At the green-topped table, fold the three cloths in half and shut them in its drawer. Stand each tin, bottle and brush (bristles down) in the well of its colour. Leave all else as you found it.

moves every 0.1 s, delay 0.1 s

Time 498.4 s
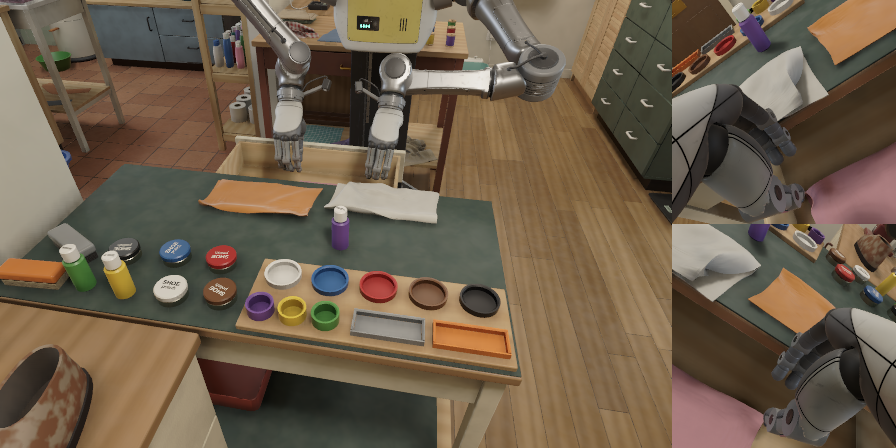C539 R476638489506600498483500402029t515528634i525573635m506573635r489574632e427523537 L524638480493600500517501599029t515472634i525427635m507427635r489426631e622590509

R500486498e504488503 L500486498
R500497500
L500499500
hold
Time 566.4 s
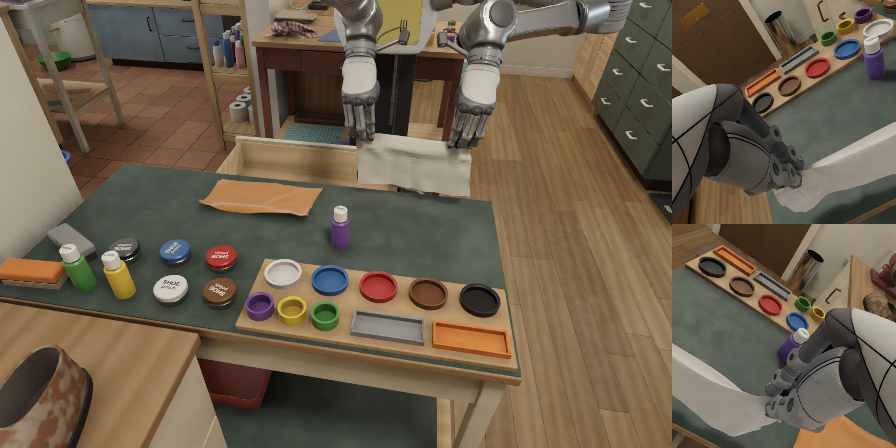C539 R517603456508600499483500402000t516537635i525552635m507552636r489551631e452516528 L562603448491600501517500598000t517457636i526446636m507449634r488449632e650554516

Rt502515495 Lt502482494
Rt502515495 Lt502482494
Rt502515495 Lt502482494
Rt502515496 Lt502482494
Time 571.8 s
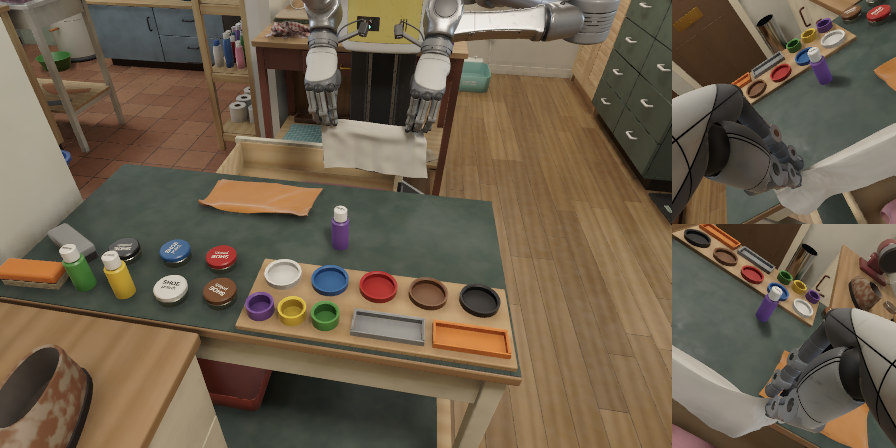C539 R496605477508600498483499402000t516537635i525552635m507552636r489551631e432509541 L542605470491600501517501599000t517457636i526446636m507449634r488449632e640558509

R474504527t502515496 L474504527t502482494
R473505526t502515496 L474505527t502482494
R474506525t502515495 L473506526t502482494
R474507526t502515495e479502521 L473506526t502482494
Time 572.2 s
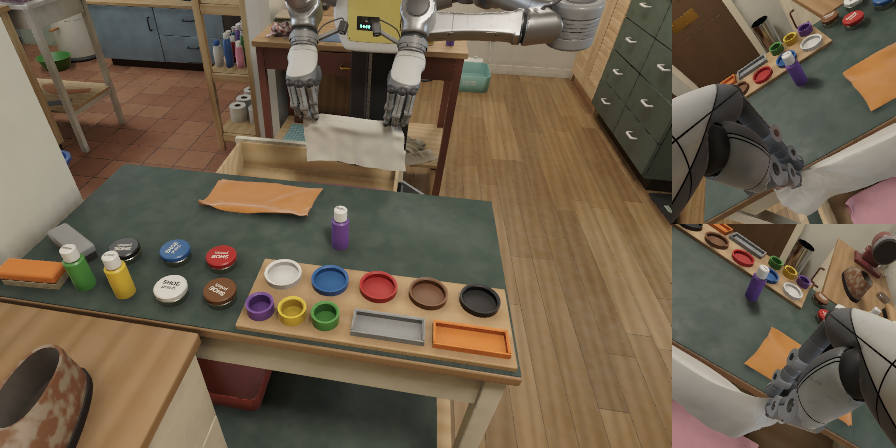C539 R485607488508600498483499402000t516537635i525552635m507552636r489551631e421509549 L531607480491600501517500599000t517457636i526446636m507449634r488449632e630560505

R474508526t502515495e478503522 L473507525t502482494
R474508525t502515496e478505523 L473509525t502482494
R474510525t502515496e478507523 L474510525t502482494
R474511525t502515495e479508524 L475510525t502482494
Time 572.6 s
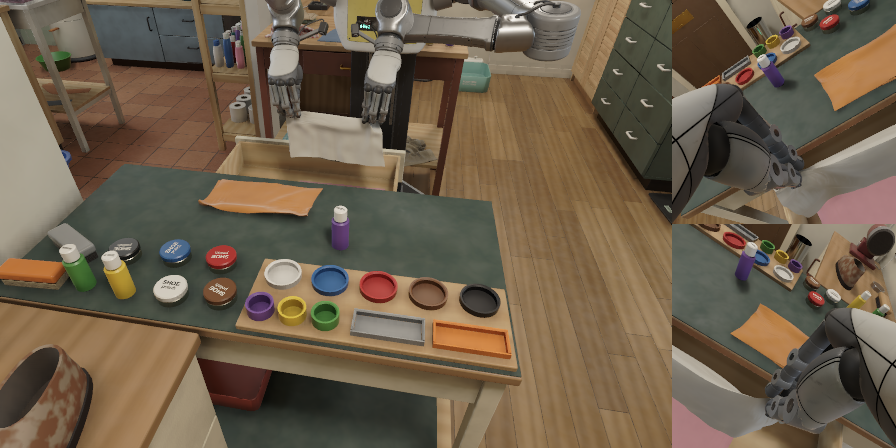C539 R474610499508600498483499402000t516537635i525552635m507552636r489551631e411510559 L519610491491600501517500598000t517457636i526446636m507449634r488449632e616565501

R475511524t502515495e480508524 L475511524t502482494
R476512524t502515495e482508524 L475512524t502482494
R477512523t502515496 L477512523t502482494
R478513523t502515496 L478512522t502482494e470510501
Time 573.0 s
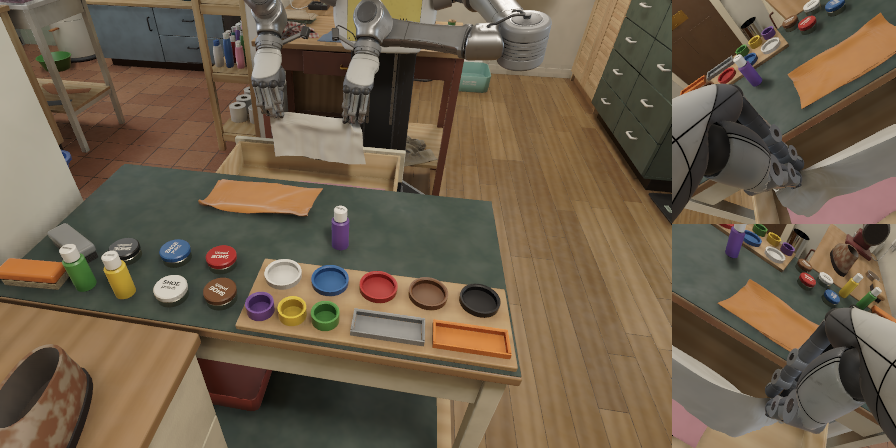C539 R463615509508600498483500402000t516537635i525552635m507552636r489551631e402514570 L508615501492600501517500599000t517457636i526446636m507449634r488449632e602569500

R479514522t502515495 L479514522t502482494e471510502
R480516522t502515495 L480516522t502482494
R481518521t502515495 L481518521t502482494
R481520520t502515495 L481520521t502482494
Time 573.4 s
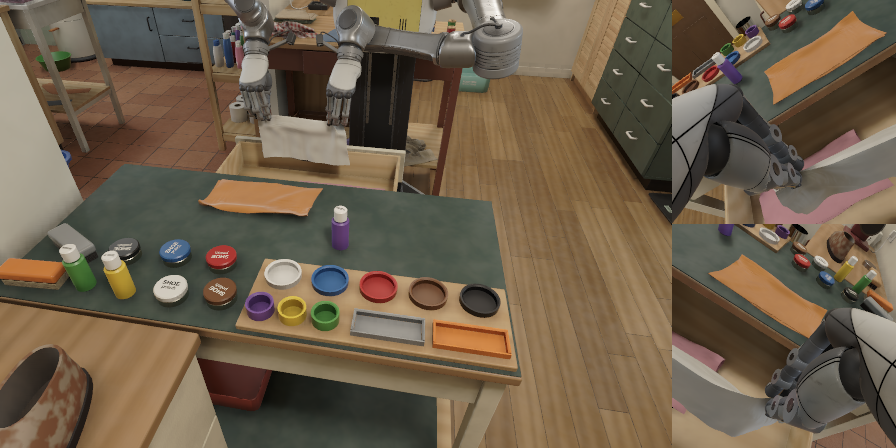C539 R454621517508600498483500401000t516537635i525552635m507552636r489551631e395518582 L499621509492600501517500599000t517457636i526446636m507449634r488449632e590574501

R483520519t502515496e488517520 L483521519t502482494
R485519517t502515496 L485519517t502482494
R488516514t502515495 L488516514t502482494
R492512510t502515495 L492512511t502482494
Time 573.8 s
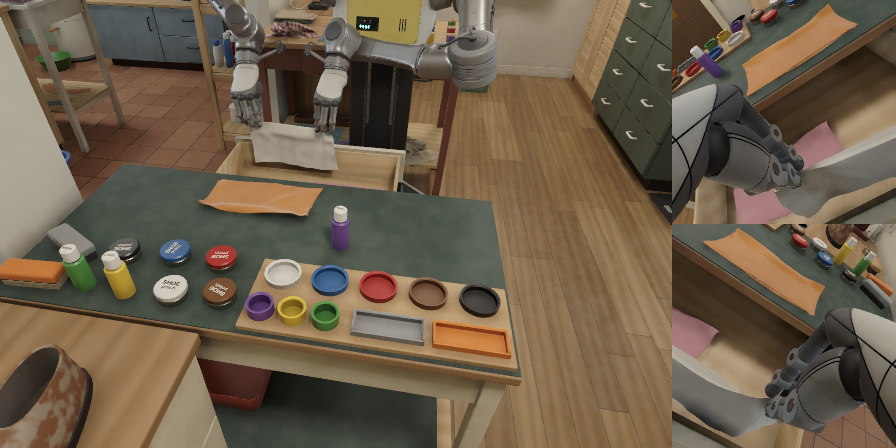C539 R446630525508600498483500402000t516537635i525552635m507552636r489551631e390525590 L491630517492600501517500599000t517457636i526446636m507449634r488449632e579581504

R496506506t502515495 L497507506t502482494
R499502503t502515496 Lt502482494
Rt502515496 L501499501t502482494
Rt502515495 Lt502482494
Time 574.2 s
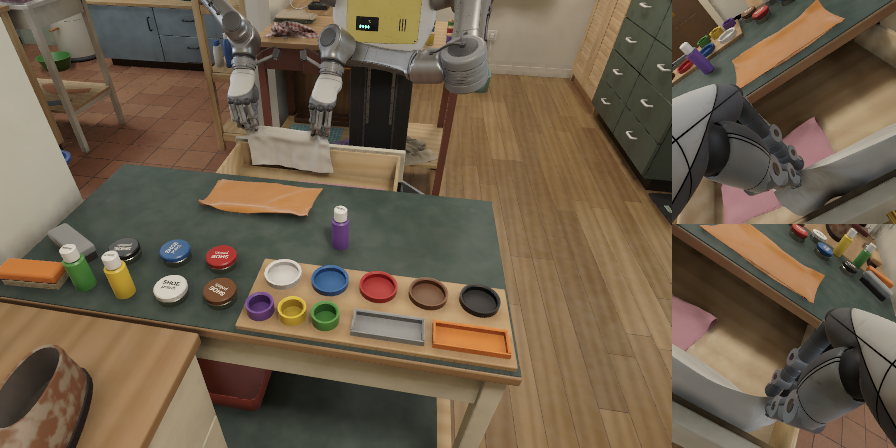C539 R443634528508600498483500401000t516537635i525552635m507552636r489551631e389527593 L488634520492600501517500598000t517457636i526446636m507449634r488449632e576584505

Rt502515495 Lt502482494
Rt502515495 Lt502482494
Rt502515496 Lt502482494
R503499500t502515496 L502499500t502482494
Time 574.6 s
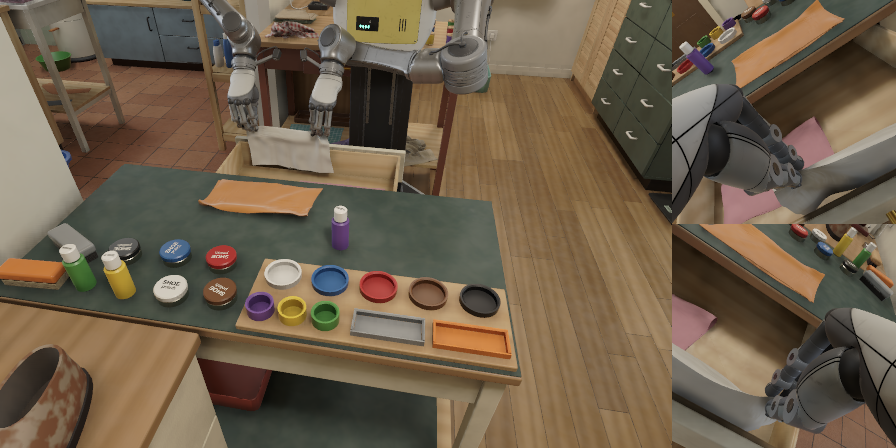C539 R443635528508600498483500402000t516537635i525552635m507552636r489551631e389527593 L488634520491600501517500598000t517457636i526446636m507449634r488449632e576584505

Rt502515495 Lt502482494
Rt502515495 Lt502482494
Rt502515495 Lt502482494
Rt502515495 Lt502482494
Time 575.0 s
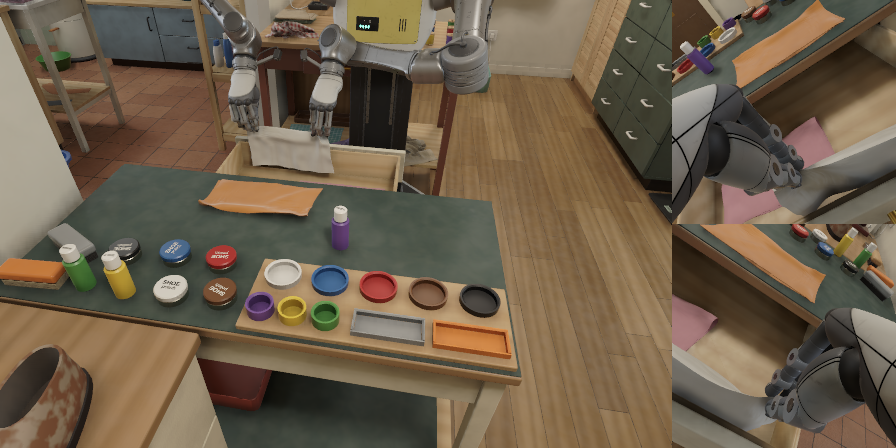C539 R443635528508600499483500402000t516537635i525552635m507552636r489551631e390527592 L488634520491600501517500598000t517457636i526446636m507449634r488449632e577584505

Rt502515496 Lt502482494
Rt502515496 Lt502482494
Rt502515495 Lt502482494
Rt502515495 Lt502482494
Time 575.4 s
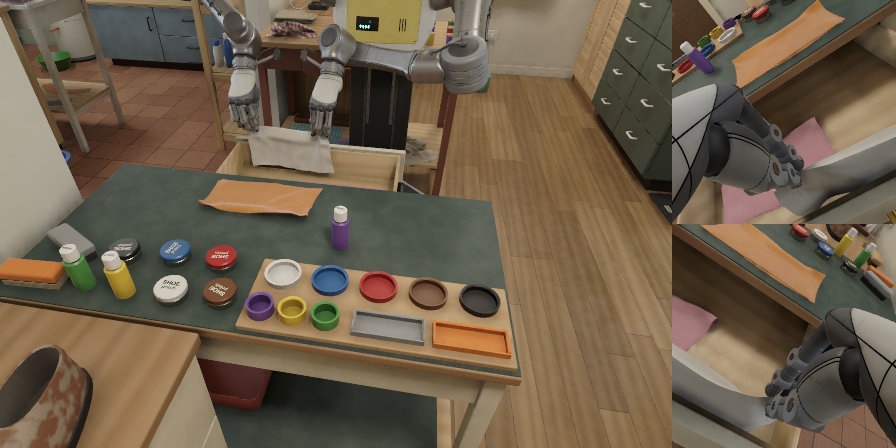C539 R443635528508600499483500402000t516537635i525552635m507552636r489551631e390527592 L488634520491600501517500598000t517457636i526446636m507449634r488449632e577584505

Rt502515495 Lt502482494
Rt502515496 Lt502482494
Rt502515496 Lt502482494
Rt502515495 Lt502482494
Rt502515495 Lt502482494
Rt502515495 Lt502482494
Rt502515496 Lt502482494
Rt502515496 Lt502482494
Rt502515495 Lt502482494
Rt502515495 Lt502482494
Rt502515495 Lt502482494
Rt502515495 Lt502482494
Rt502515496 Lt502482494
Rt502515496 Lt502482494
Rt502515495 Lt502482494
Rt502515495 Lt502482494
Rt502515495 Lt502482494
Rt502515496 Lt502482494
Rt502515496 Lt502482494
Rt502515495 Lt502482494
Rt502515495 Lt502482494
Rt502515495 Lt502482494
Rt502515496 Lt502482494
Rt502515496 Lt502482494
Rt502515495 Lt502482494
Rt502515495 Lt502482494
Rt502515495 Lt502482494
Rt502515495 Lt502482494
Rt502515496 Lt502482494
Rt502515496 Lt502482494
Rt502515495 Lt502482494
Rt502515495 Lt502482494
Rt502515495 Lt502482494
Rt502515496 Lt502482494
Rt502515496 Lt502482494
Rt502515495 Lt502482494
Rt502515495 Lt502482494
Rt502515495 Lt502482494
Rt502515496 Lt502482494
Rt502515496 Lt502482494
Rt502515495 Lt502482494
Rt502515495 Lt502482494
R500499498t502515495 L501499498t502482494
R500501495t502515495 L500501495t502482494e501496499
R500503491t502515496 L499503491t502482494
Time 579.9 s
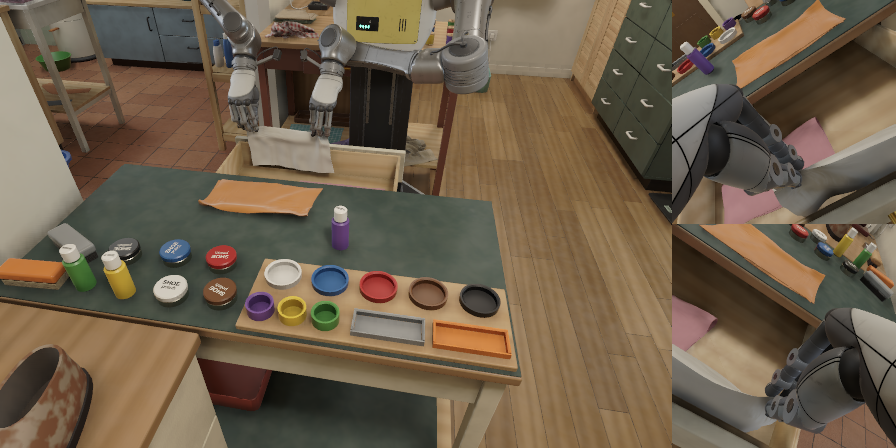C539 R443635527508600498483500402000t516537635i525552635m507552636r489551631e390527592 L488634519491600501517500598000t517457636i526446636m507449634r488449632e577584505

R499505488t502515496 L499505487t502482494
R498507485t502515495 L499507485t502482494
R498508483t502515495 L498508483t502482494
R498509482t502515495 L498509483t502482494
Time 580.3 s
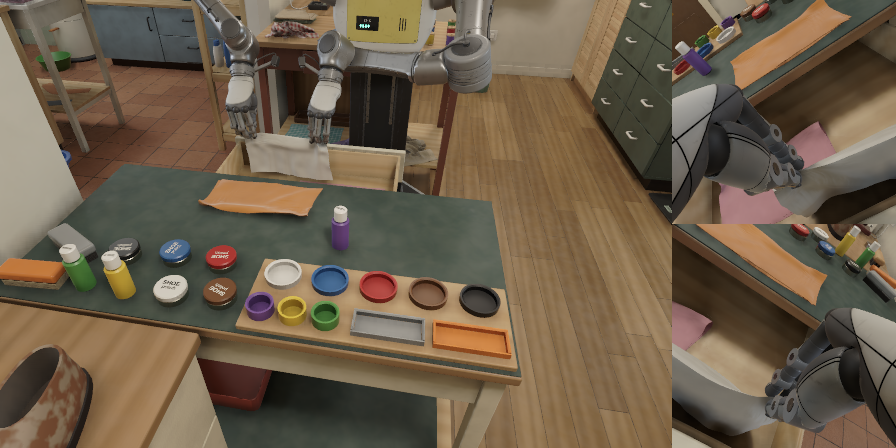C539 R442638521508600499483500402000t516537635i525552635m507552636r489551631e391528586 L487637513492600501517500598000t517457636i526446636m507449634r488449632e578583505

R498509483t502515496 L498509483t502482494
R498509483t502515496 L499510483t502482494e503500499
R498509483t502515495 L499510483t502482494e503499499
R498510483t502515495 L498511482t502482494
